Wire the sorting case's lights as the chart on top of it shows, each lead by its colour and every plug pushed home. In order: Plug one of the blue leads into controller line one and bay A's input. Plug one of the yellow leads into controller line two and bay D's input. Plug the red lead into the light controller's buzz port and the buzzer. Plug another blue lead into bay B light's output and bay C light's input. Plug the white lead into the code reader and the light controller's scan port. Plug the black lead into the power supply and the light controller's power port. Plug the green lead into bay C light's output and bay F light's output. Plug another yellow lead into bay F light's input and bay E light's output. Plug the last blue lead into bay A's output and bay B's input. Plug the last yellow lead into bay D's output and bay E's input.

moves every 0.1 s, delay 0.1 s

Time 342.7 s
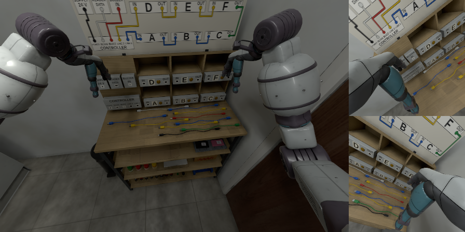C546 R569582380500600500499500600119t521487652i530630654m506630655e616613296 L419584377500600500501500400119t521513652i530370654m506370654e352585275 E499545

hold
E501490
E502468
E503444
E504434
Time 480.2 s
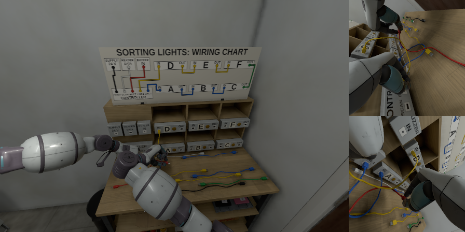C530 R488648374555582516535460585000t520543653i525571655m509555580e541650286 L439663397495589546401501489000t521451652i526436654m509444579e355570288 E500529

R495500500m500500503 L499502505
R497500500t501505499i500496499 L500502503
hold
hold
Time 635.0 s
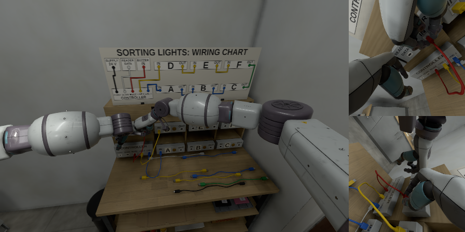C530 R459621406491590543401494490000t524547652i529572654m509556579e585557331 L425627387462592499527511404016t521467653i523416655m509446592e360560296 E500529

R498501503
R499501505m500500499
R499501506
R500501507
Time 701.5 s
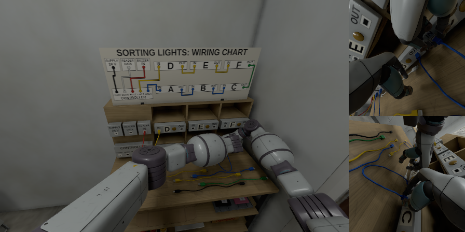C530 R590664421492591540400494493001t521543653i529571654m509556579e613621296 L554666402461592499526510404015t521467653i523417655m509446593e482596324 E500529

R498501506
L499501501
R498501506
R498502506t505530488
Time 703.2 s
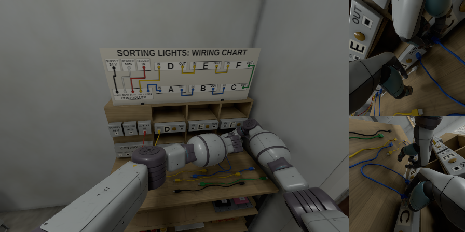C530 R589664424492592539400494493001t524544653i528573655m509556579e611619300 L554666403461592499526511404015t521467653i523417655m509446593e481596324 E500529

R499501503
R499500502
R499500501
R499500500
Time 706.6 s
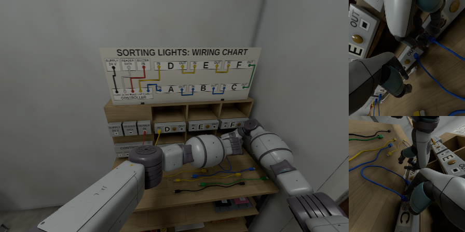C530 R590663422493592540400495496014t521533653i523582655m509554593e613621296 L554667403458591505513512402010t522463653i523420655m509446593e476595325 E500529

R499495498500503500500 L499501501501513503500
R500494498500503500500 L498501501500513503500e483507500
R500494498500502500500 L499500501500513503500
R500496498500502500500 L498502501500513503500
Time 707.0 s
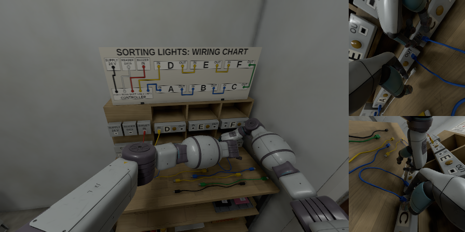C530 R590660420495592540400495499014t521534653i523582655m509554593e615622293 L553666404456589514494513401012t522465654i523420655m509446593e470597326 E500529

R500496498500503500500 L499501502501513503500
R500495498500503500500 L499501502501513502500e482504501
R500495498500503500500 L499502502500513502500e481511498
R500494498500503500500 L498502501500513503500
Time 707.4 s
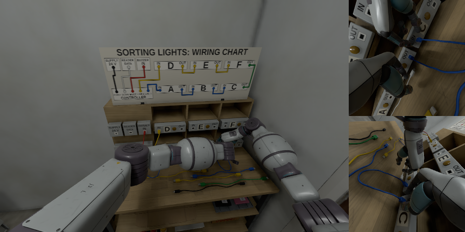C530 R589658420497592540400495503014t521534653i523582655m509554593e616623292 L553667405456587524474513404012t522465654i523420655m509446593e463598326 E500529

R500496497500503500500 L498502502501513503500
R501495495501505500500 L499501503501511502500
R504497491501509499500 L498503504500508502500
R506496488501512499500 L499503504500506501500
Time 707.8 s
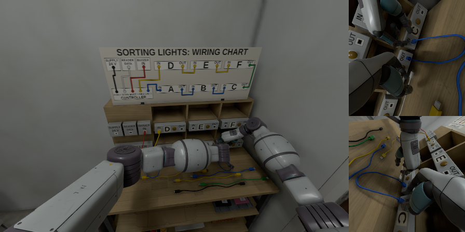C530 R590657418500591541401495510014t521534653i523582655m509554593e619626287 L552668406457584532457512410012t522465654i523420655m509446593e458598327 E500529

R506495487502513498500 L499502505500505501500
R506496486502513498500 L499503505500505501500
R505496486502513498500 L499503506500505501500
R506496487502513498500 L498503506500504500500
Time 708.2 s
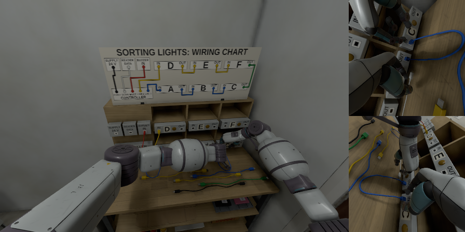C530 R593655413509591541404498527014t521534653i523582655m509554593e623629280 L552668408458584535451511414012t522465654i523420655m509446593e456598327 E500529

R505496487502513499500 L499503506500504500500
R506496487501513498500 L499503505500504501500
R506497487501513498500 L499503505501505501500
R507496487501513498500 L500502505501504501500
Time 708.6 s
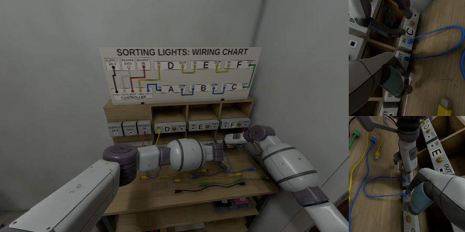C530 R596653407521589540412500547014t521534653i523582655m509554593e627633269 L551670411459583538445511417012t522465654i523420655m509446593e455597327 E500529

R510498487501514499500 L499502503500502500500
R513496488501514499500 L500501501
R516497487500514500500 L500500500500501500500
R516497487500513500500
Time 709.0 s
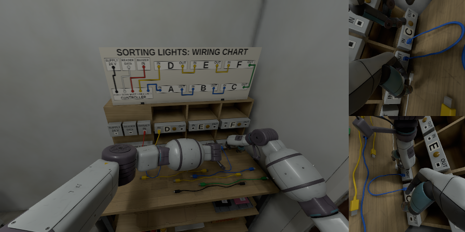C530 R600651402529588537422500562014t521534653i523582655m509554593e629635264 L551670412460583540443511419012t522465654i523420655m509446593e454597327 E500529

R515497488500512500500 L500500500
R513498489500511499500
R512498491500510499500
R510498493500508500500
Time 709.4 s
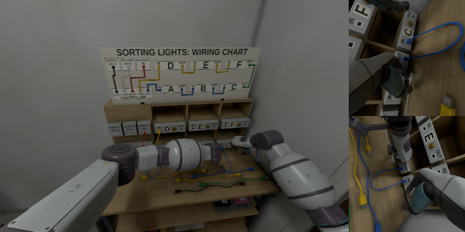C530 R608650396536588530436500577014t521534653i523582655m509554593e630637257 L551671412460582540442511419012t522465654i523420655m509446593e454597327 E500529

R507498495500507500500
R505499496500505499500
R503500497500503499500
hold
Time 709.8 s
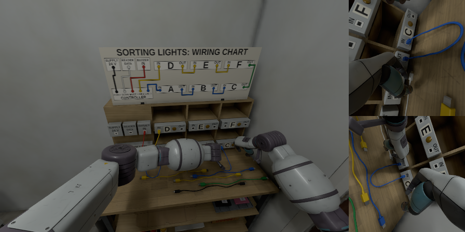C530 R611649393539588527443500582014t521534653i523582655m509554593e631638256 L551671412460583540442511419012t522465654i523420655m509446593e454597327 E500529

hold
hold
L500501501
L500502501
L500502501
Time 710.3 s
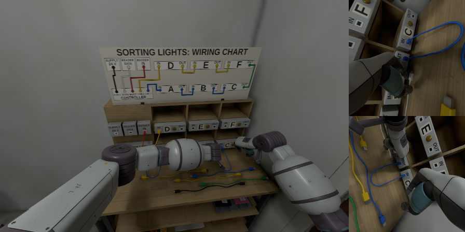C530 R611649393539588527443500582014t521534653i523582655m509554593e631638256 L551671412460583540442511419012t522465654i523420655m509446593e454598327 E500529

L500502502
L500502502
L500503501
L501503500
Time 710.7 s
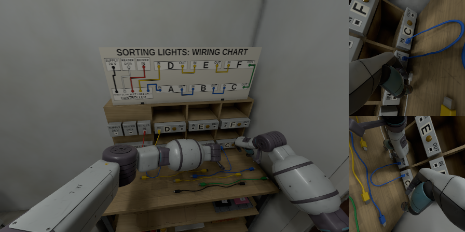C530 R611649393539588527443500582014t521534653i523582655m509554593e631638256 L551672413460582540442511419012t522465654i523420655m509446593e455598327 E500529

L500503500
L500502501
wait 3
L500502499i500499500
L500502498
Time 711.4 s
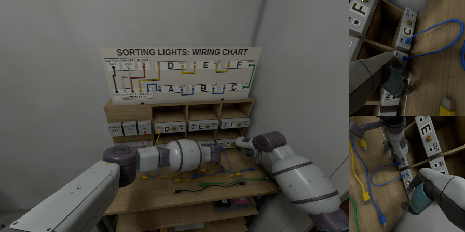C530 R611649393539588527443500582014t521534653i523582655m509554593e631638256 L551672413460582540442511419012t522465654i523420655m509446593e455599327 E500529

L500502496
L500501494
L501501494i500501500
L501501494
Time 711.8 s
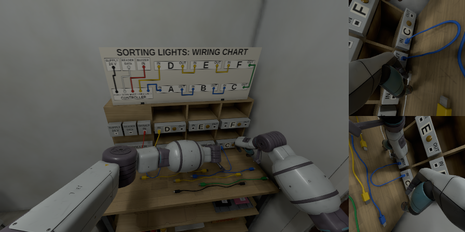C530 R611650393539588527443500582014t521534653i523582655m509554593e631638256 L552672411460582540442511419013t522465654i523418655m509446593e454599327 E500529

L500501494
L499501494i500502499
L499501496
L500501497
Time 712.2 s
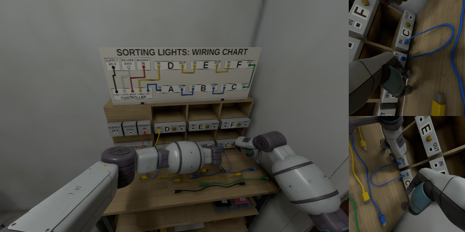C530 R611649393539588527443500582014t521534653i523582655m509554593e631638256 L552673409460582540442511419012t522465654i523419655m509446593e453600327 E500529

hold
Li500499501
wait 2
L500500501
L500500502
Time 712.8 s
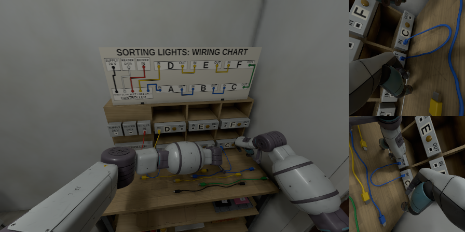C530 R611649393539588527443500582014t521534653i523582655m509554593e631638256 L552673408460582540442511419013t522465654i523419655m509446593e453600327 E500529

L500500504
L500499505
L500499506
L500499506
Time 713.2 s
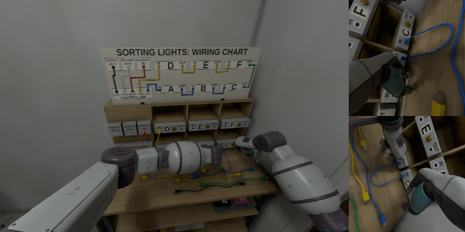C530 R611649393539588527443500582014t521534653i523582655m509554593e631638256 L552672410460583540442511419012t522465654i523419655m509446593e454599327 E500529

L500500505
L500501505
L499502505
L499502504
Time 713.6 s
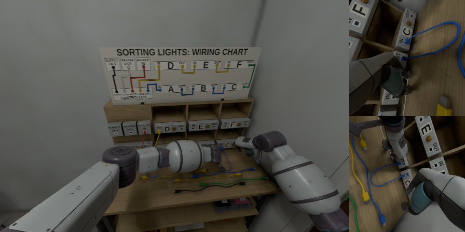C530 R611649393539588527443500582014t521534653i523582655m509554593e631638256 L552672412460583540442511419012t522465654i523419655m509446593e455599327 E500529

L500502502
L500502500
L500502500e501497501
hold
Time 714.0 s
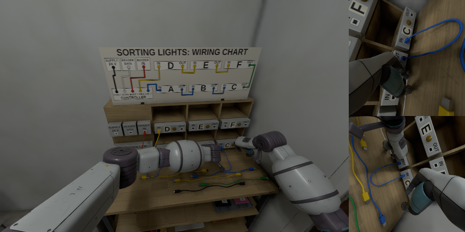C530 R611649393539588527443500582014t521534653i523582655m509554593e631638256 L551673413460582540442511419012t522465654i523419655m509446593e455599327 E500529

hold
hold
L497499498500502501500
L495498496499503503500
